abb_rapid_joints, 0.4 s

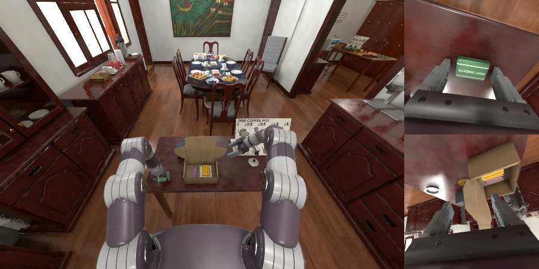R joints 18 57 11 68 -129 -59 54, 586 -198 206, 17 64 -75, -97 26 0, 75. L joints 11 64 16 84 7 7 -14, 497 268 17, 14 1 -99, -7 100 0, 80. Torso joints 758. Base. Camera 27 -1 888, 72 -1 -69, -2 -100 0
T_ROB_R: MoveAbsJ [17.5,57.4,10.7,67.6,-128.9,-59.0,54.1], vmax, fine, tool0;
T_ROB_R: g_MoveTo 75.2;
T_ROB_L: MoveAbsJ [10.7,64.3,16.4,83.9,6.9,7.5,-13.5], vmax, fine, tool0;
T_ROB_L: g_MoveTo 79.6;
Set_torso [758.0];
Set_base [0.0,0.0,0.0];

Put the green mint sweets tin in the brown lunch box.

T_ROB_R: MoveAbsJ [17.5,57.5,10.7,67.5,-128.9,-59.0,54.1], vmax, fine, tool0;
T_ROB_L: MoveAbsJ [10.7,64.4,16.3,83.8,6.5,7.5,-13.2], vmax, fine, tool0;
T_ROB_L: g_MoveTo 50.6;
